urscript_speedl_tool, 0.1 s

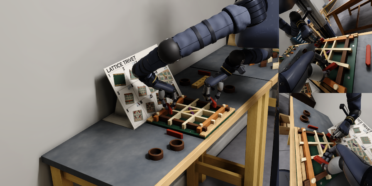R 291 788 1713, -7 100 -1, -98 -7 -19, 7, tips 15 36 124, 24 58 125, 6 58 125, -10 43 56, -22 42 51. L 88 795 1683, 8 100 1, -98 8 -15, 7, tips 15 -36 124, 24 -58 125, 6 -58 125, -10 -43 56, -22 -42 51. Base. Camera 866, -2 39 92, 100 6 0

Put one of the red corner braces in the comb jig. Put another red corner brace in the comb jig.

speedl(in_tool([0.003, -0.003, 0.036, 0.00, 0.00, 0.00]), a=5) # right
rq_move(255) # right
set_thumb([0.000, 0.000, 0.000]) # right
set_index([0.000, 0.000, 0.000]) # right
set_middle([0.000, 0.000, 0.000]) # right
set_ring([0.000, 0.000, 0.000]) # right
set_little([0.000, 0.000, 0.000]) # right
speedl(in_tool([0.000, 0.001, 0.014, 0.00, 0.00, 0.00]), a=5) # left
rq_move(255) # left
set_thumb([0.000, 0.000, 0.000]) # left
set_index([0.000, 0.000, 0.000]) # left
set_middle([0.000, 0.000, 0.000]) # left
set_ring([0.000, 0.000, 0.000]) # left
set_little([0.000, 0.000, 0.000]) # left
set_base([0.000, 0.000, 0.00])
